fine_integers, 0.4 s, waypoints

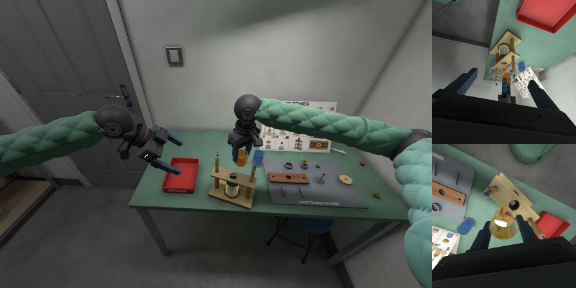R 607 -165 233, 0 0 -100, -46 89 0, 53. L 559 70 303, 9 -65 -75, 99 -3 15, 109. Base. Camera 147 -9 689, 76 -9 -64, -12 -99 0
60689,-16518,23323,-7361,30493,-5,5280,55902,7045,30342,18373,16887,-5332,10918,0,0,0

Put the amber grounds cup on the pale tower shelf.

59109,-14056,20924,-7478,30515,148,4794,55908,7065,30360,18381,16892,-5320,10918,-3,1,3
